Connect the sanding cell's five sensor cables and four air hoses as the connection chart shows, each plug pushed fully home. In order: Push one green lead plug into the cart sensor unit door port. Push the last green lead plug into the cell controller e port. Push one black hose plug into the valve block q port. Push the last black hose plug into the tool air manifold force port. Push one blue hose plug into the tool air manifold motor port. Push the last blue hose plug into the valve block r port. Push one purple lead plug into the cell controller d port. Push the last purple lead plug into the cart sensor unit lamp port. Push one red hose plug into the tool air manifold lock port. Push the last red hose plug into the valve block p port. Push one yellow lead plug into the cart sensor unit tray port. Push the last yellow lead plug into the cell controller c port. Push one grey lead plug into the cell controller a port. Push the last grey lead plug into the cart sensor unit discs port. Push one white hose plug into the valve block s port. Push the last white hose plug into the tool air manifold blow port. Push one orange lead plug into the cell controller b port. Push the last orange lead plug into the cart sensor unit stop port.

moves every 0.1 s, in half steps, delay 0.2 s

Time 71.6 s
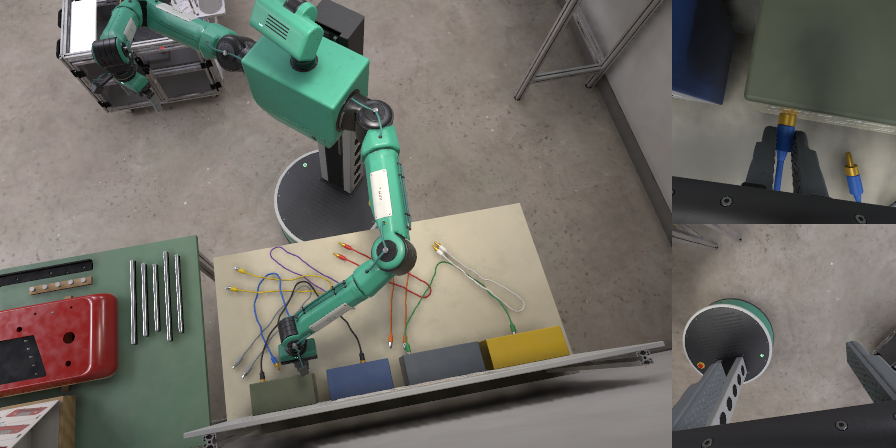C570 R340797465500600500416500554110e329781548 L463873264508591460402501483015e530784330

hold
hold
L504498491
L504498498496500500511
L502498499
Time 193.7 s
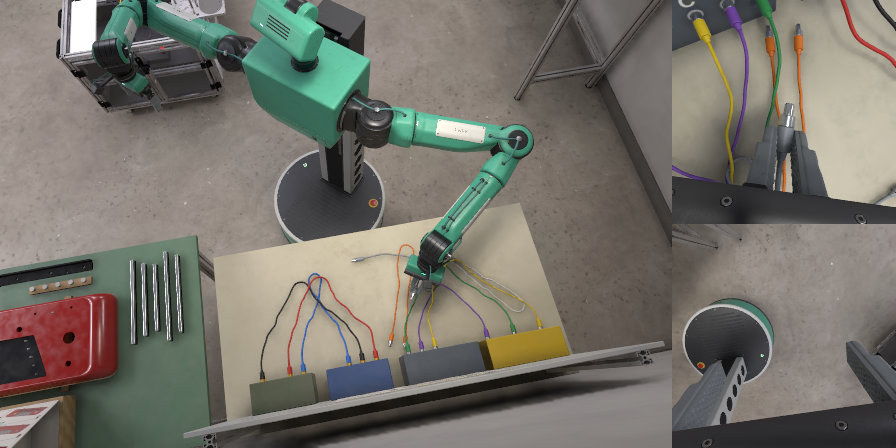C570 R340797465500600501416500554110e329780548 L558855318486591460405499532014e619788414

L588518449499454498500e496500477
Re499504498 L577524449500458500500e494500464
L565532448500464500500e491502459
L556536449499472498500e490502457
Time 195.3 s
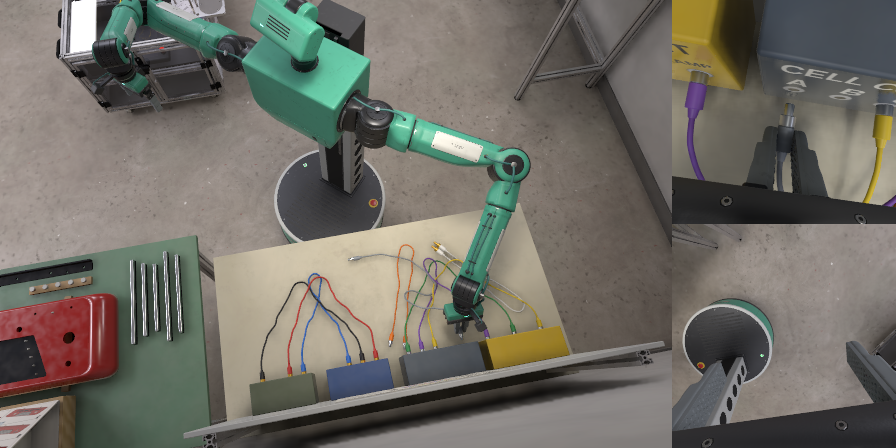C570 R340797465500600501416500554110e329780548 L589873292507590458401500483014e615787396

hold
hold
hold
hold
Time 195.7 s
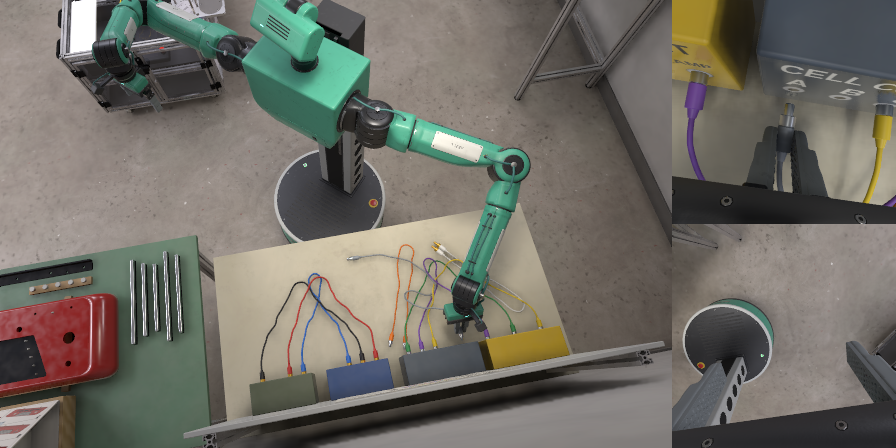C570 R340797465500600501416500554110e329780548 L589873292507590458401500483014e615787396

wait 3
L500498500500498500500
L500500496
L500502491497498499500
L500502491
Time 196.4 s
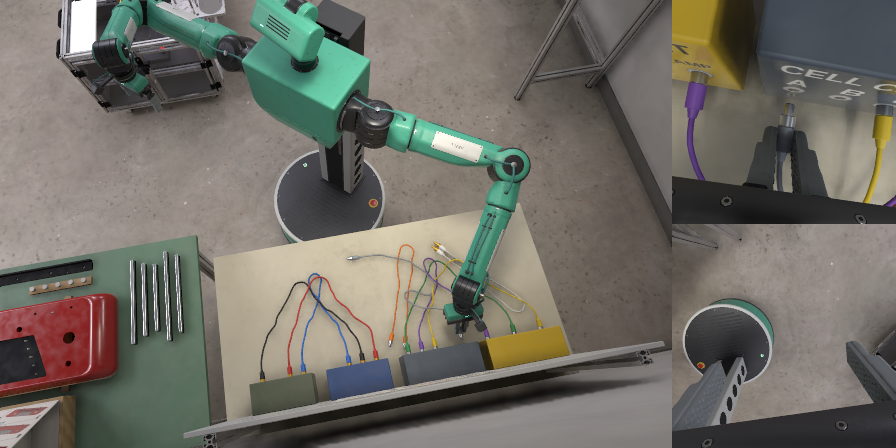C570 R340796465500600501416500554110e329780548 L589873292507590458402500482014e614787395

L500498491
L501498493
L502498492
L504498491
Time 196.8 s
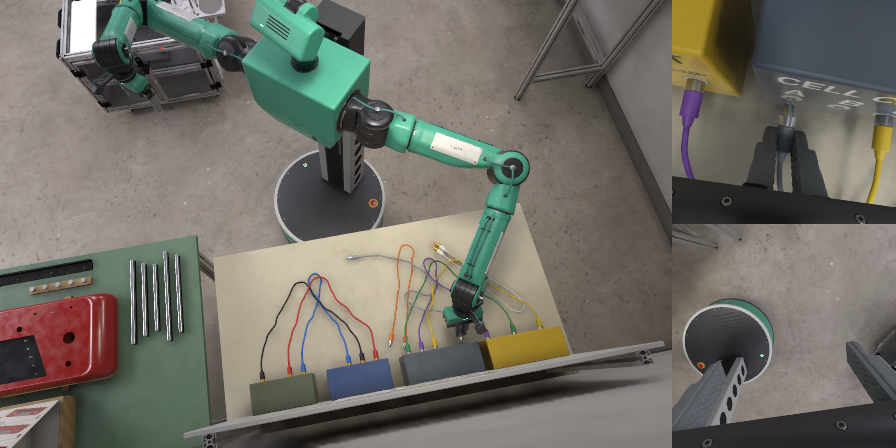C570 R340797465500600501416500554110e329780548 L589873289508590457402500482014e614787393

L502496492
L503498489
L504498486
L504498486
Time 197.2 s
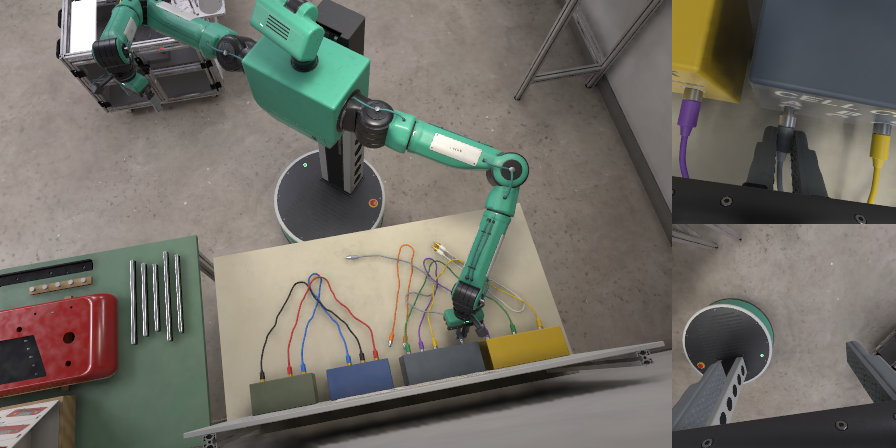C570 R340797465500600501416500554110e329780548 L590873288508590458402500482014e613787391

L504498482
L505500479
L505500484
hold
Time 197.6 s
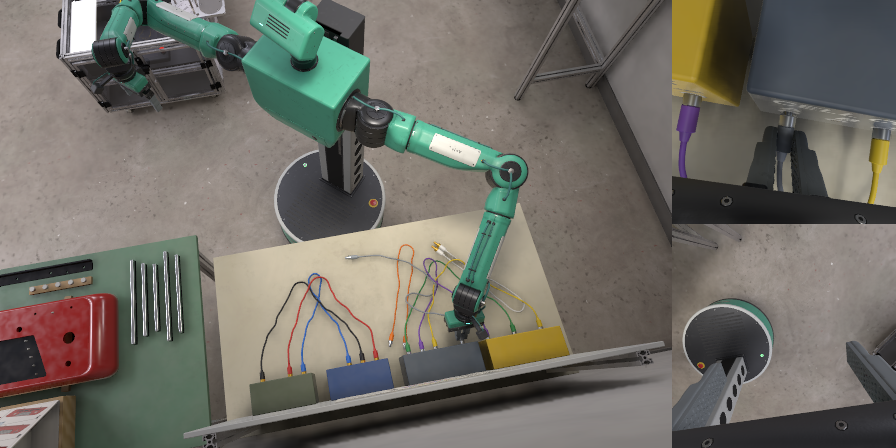C570 R340797465500600500416500554110e329780548 L590873286508591458402500482014e612786389

hold
hold
L502498492
L501498497496500500512
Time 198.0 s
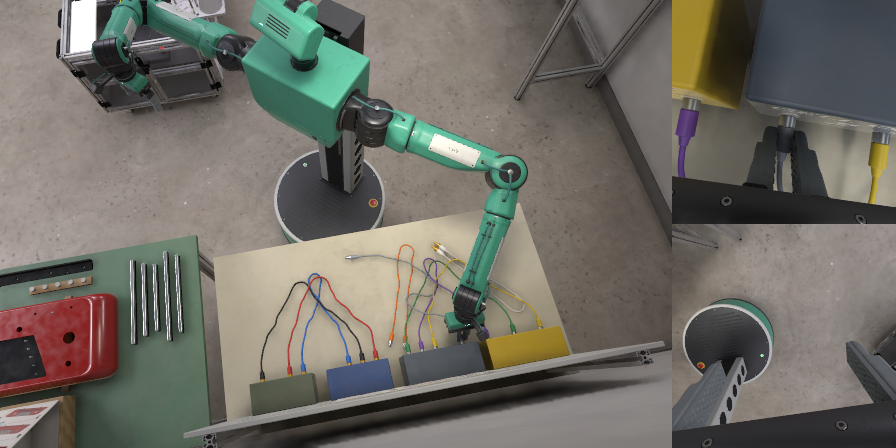C570 R340797465500600500416500554110e329780548 L590873286508591459402500482014e612786389

L500498500
hold
hold
L500494504
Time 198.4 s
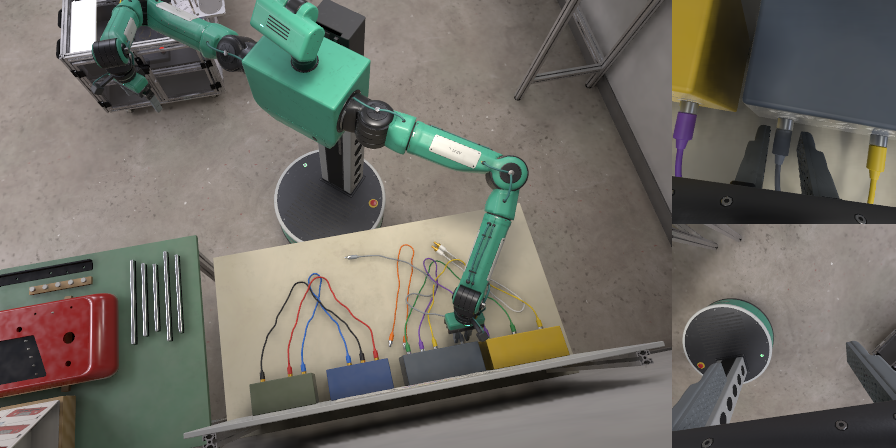C570 R340797464500600501416500554110e329780548 L590873285508590457402500482026e612786390

L499486507
L496474514
L489458529e514510538
L478446547500506500500
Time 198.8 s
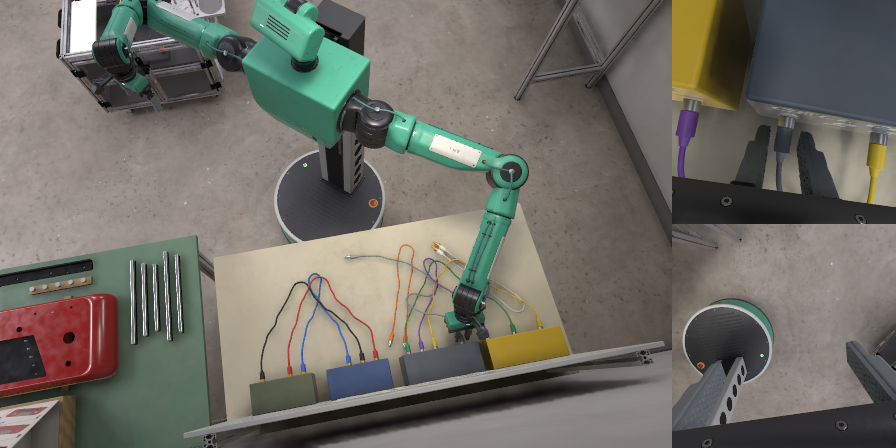C570 R340796465500600501416500554110e329780548 L590871286508590457402500482026e613787392

L458452569500524500500
L439468584499542498503
L423480588500554500500e515502565
L412488585500558500500e509506554
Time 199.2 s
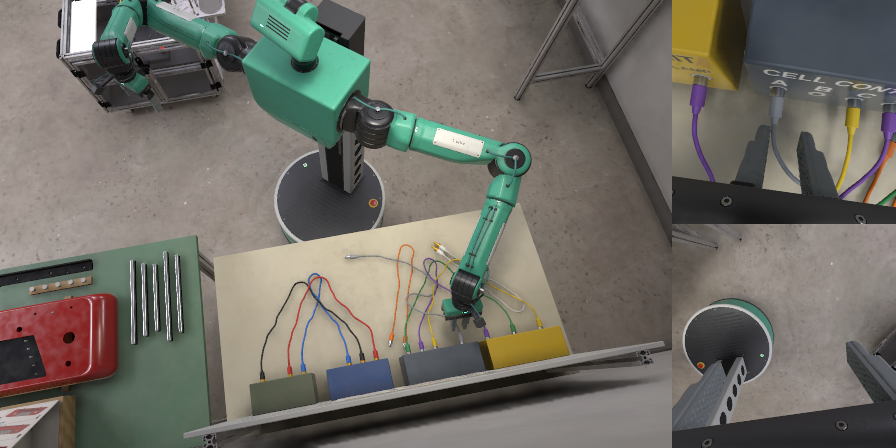C570 R340796465500600501416500554110e329780548 L583862298502590456400500494027e618788406

Re500500500 L406496582500560500500e506500540
L403498581500560500500e504494528
Re498508496 L401500582502560499500e502494517
L400500580503562501500e503488505
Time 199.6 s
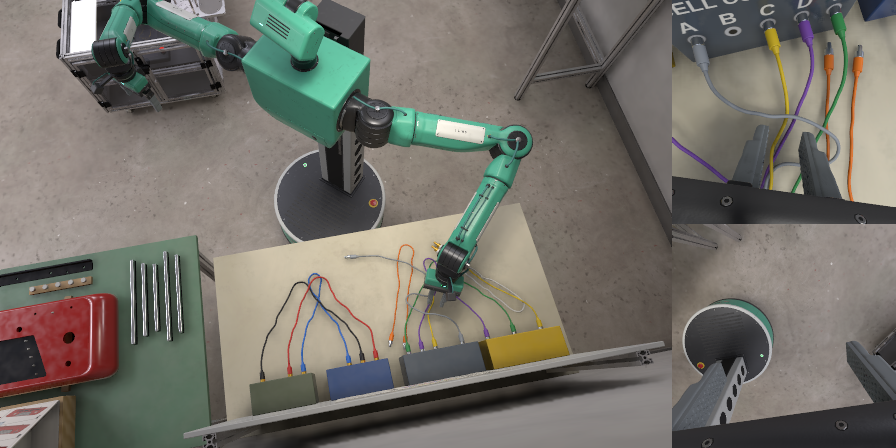C570 R340797465500600501416500554110e329780548 L563860316484590459407501537029e620788416

L401502582503562501500e501492497
L400500580501562502503e498490485
L402504579501560502500e496494472
L406514577500560500500e492496456
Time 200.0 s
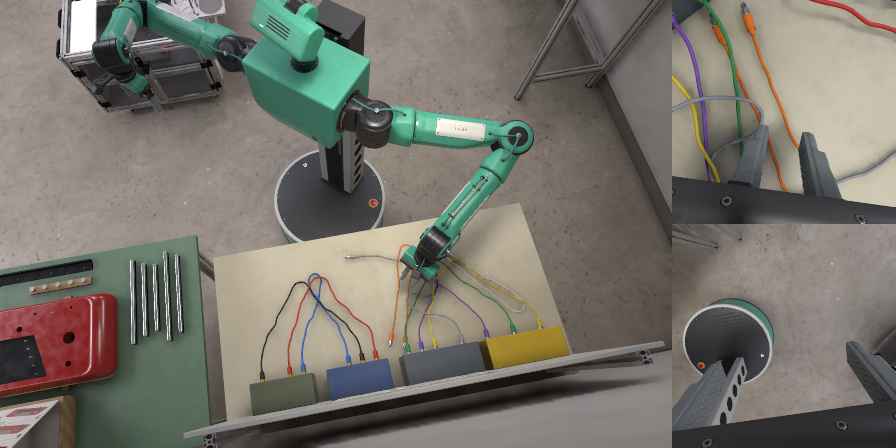C570 R340797465500600501416500554110e329781548 L542859334468590471433501574031e620786416

L413524571500556500500e491494446
L421536564501550502500e486492433
L432544556501542502500e479494425
L445546546502532499500e476502427
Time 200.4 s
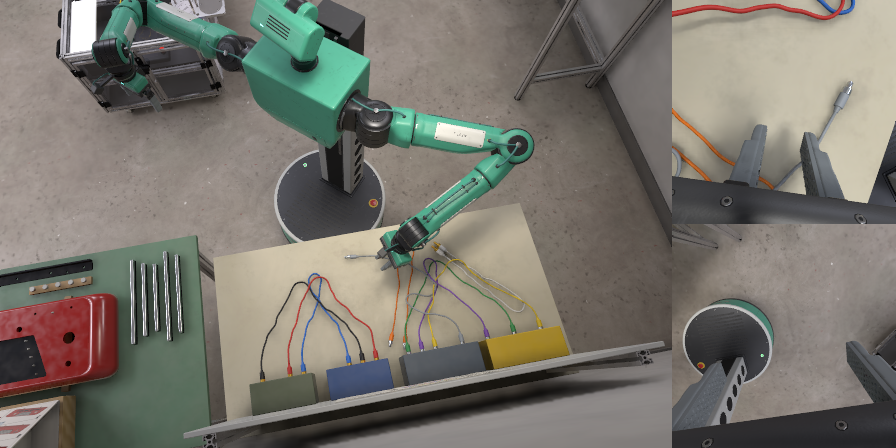C570 R340797465500600501416500554110e329781548 L522864350459590487471501596032e617785404

L459536534500520500500e479502441
L475522521
L489510513
hold
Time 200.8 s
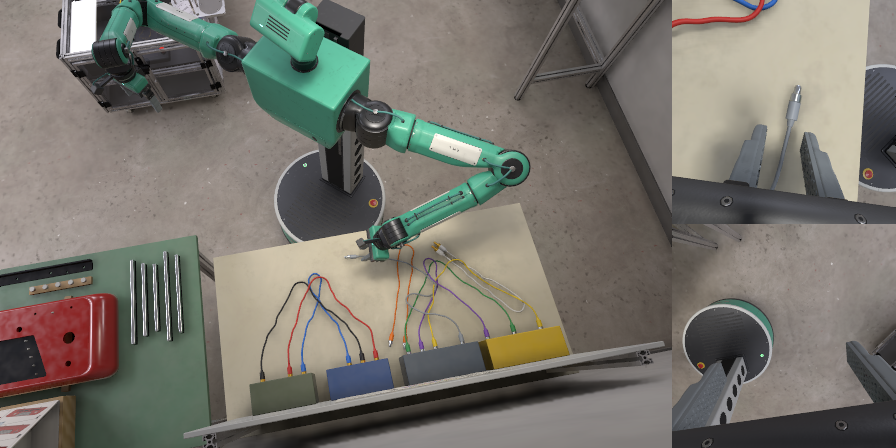C570 R340797465500600501416500554110e329781548 L511873359457590496491500600032e613785391

hold
hold
hold
hold
L500500500
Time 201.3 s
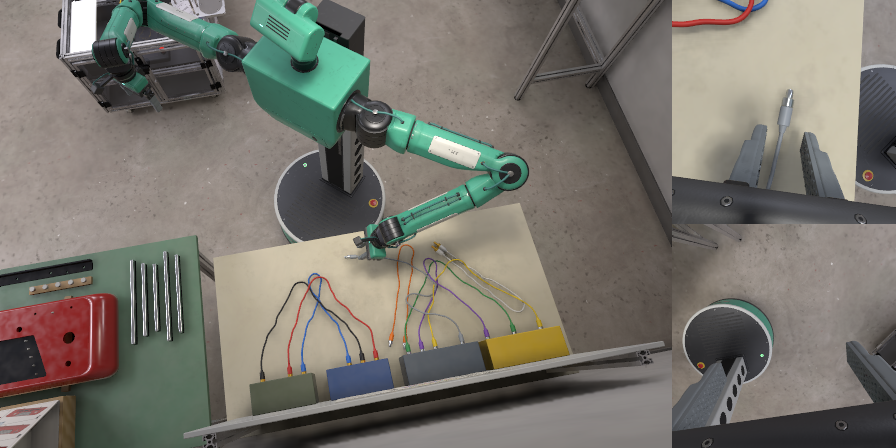C570 R340797465500600501416500554110e329781548 L510873359457590496491500600032e613785391

hold
hold
hold
L492524502501504497492
L480548502501508497500
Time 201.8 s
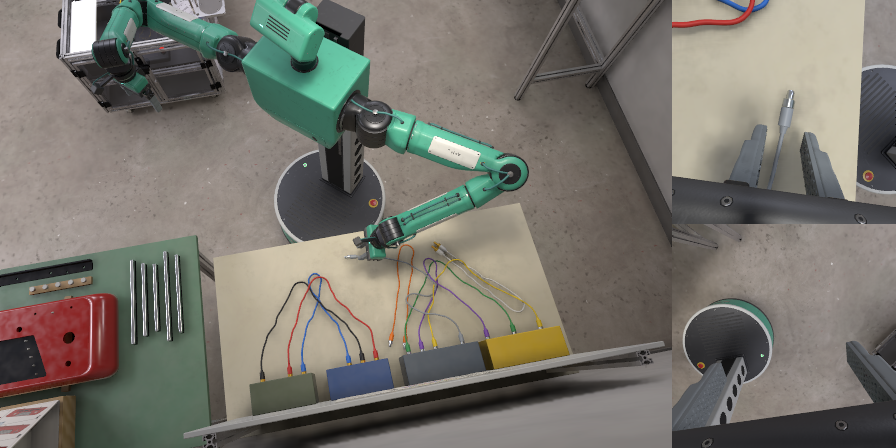C570 R340797465500600501416500554110e329781548 L510874359457590496491500600032e613785390

L478552501501506497500
L480544502
L489524504
L497508504
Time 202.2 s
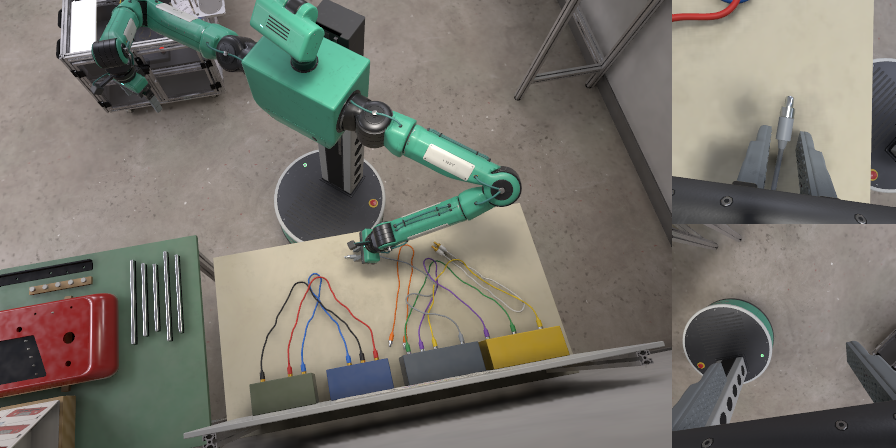C570 R340797464500600501416500554110e329781548 L505884359459591498494500600024e606785377

L501502502
hold
hold
L500498500500500500476
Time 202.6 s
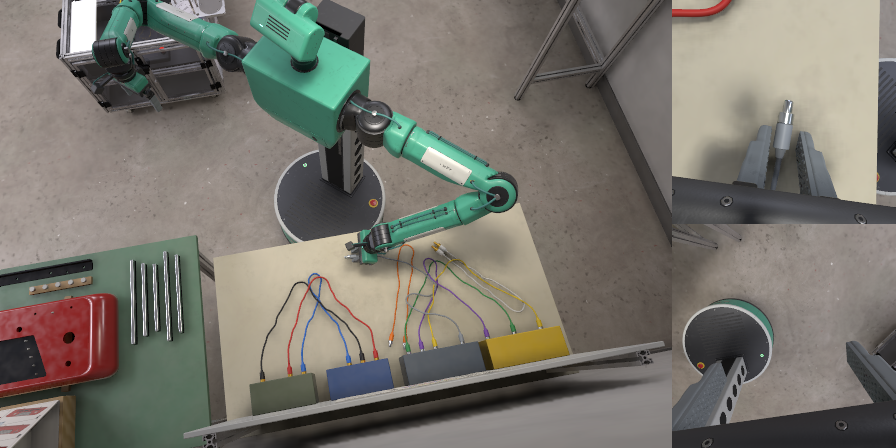C570 R340796465500600501416500554110e329781548 L505886360459591498494500600024e605786375

hold
hold
hold
L501496502
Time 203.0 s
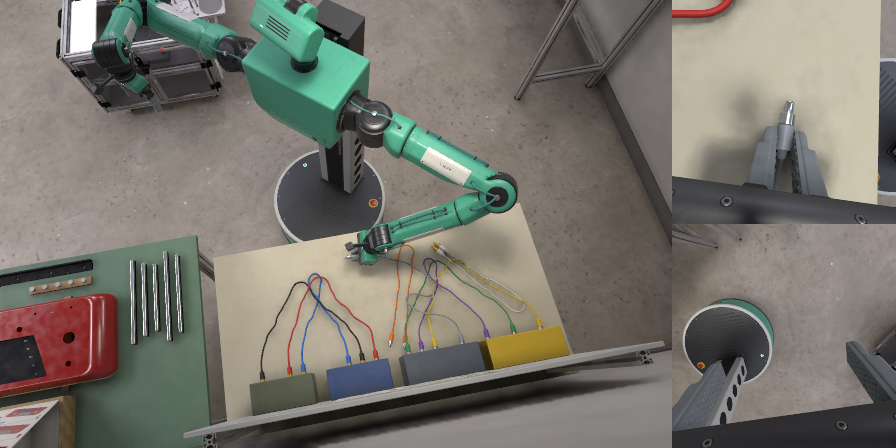C570 R340797465500600501416500554110e329781548 L505886359459591498494500600013e605786375

L501484502
L503468501
Re499500498 L516446496500498500500e525484541
L532430492500492500500
L554424486500482500500
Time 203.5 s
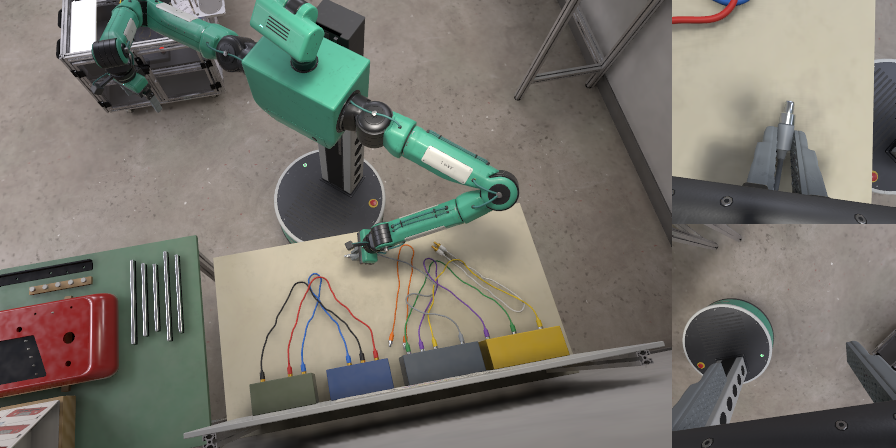C570 R340797465500600501416500554110e329781548 L505881359459591498494500600013e608784381

L568424478498472501500
L578428475498466501500e537490617
L581434473500464500500e531496613
L588442470501462502500e519496606
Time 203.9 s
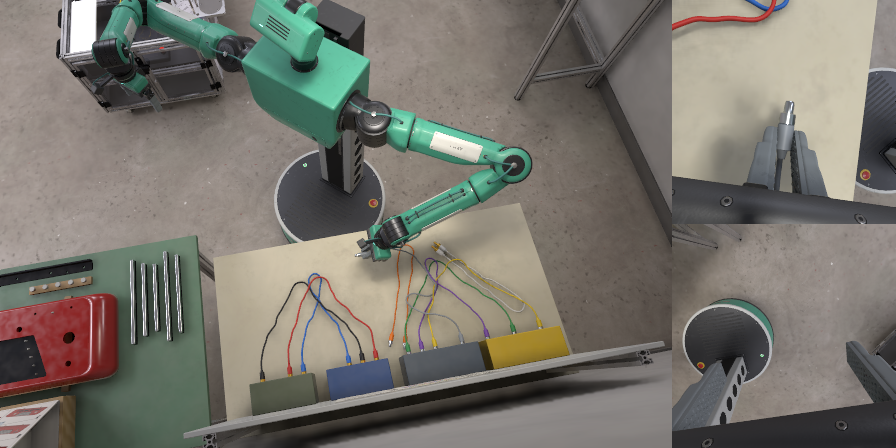C570 R340797465500600501416500554110e329781548 L518864355459591491478500597013e617780404

L595454468500462500500e514492595
L601470467500464500500e505496579
Re501498502 L604484465500464500500e503496567
L604496465500462500500e500500555
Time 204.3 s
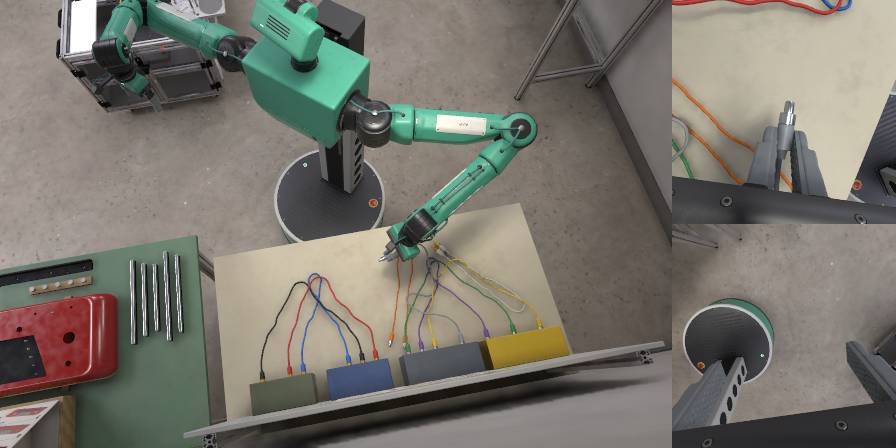C570 R340797465500600501416500554110e329782547 L537852348463591480451500587013e621779425

L606502464500462500500e500500546
Re501500502 L608506463500462500500e498500533
L606506464499462498500e499500528
Re502494504 L605506467499464498500e498500517
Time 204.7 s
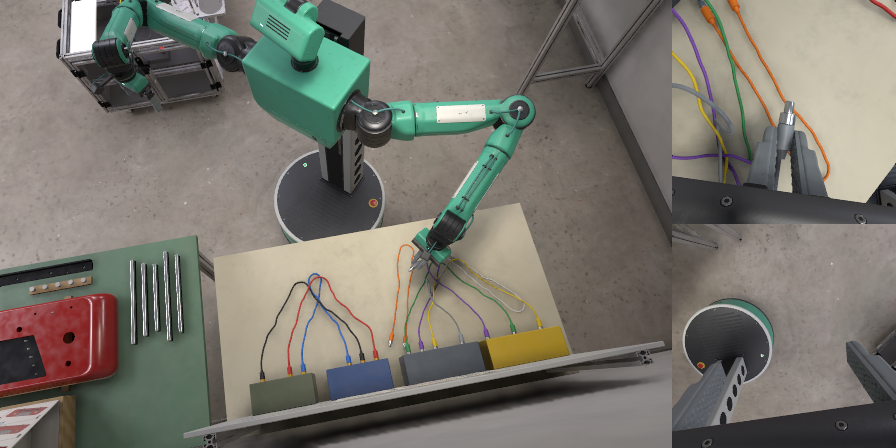C570 R340797465500600501416500554110e329782548 L561852340470591471429499570013e621779435

L605506467499464498500e500502512
L606506464500462500500e500502500
L604508465500462500500e501504497
L602508466499464498500e501502490
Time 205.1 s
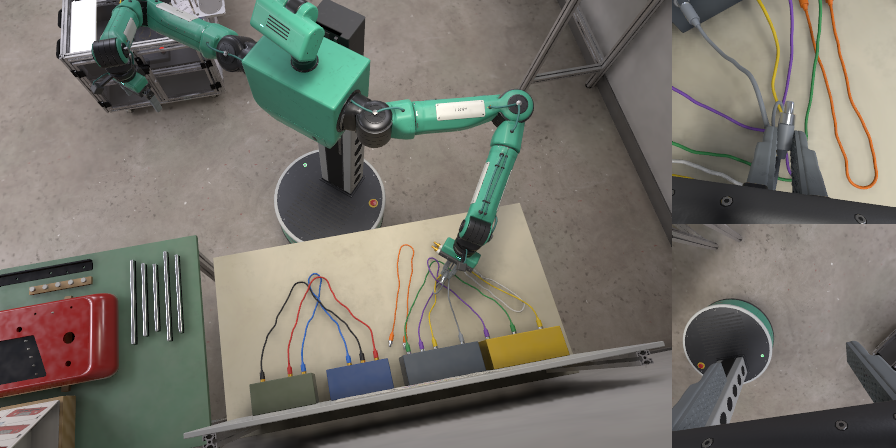C570 R340797465500600501416500554110e329781548 L584854332480591463412500547013e621780437

Re501498502 L604508465499464498500e500502484
L603508464499462498500e502504478
L602510465500462500500
L595514461500464500500
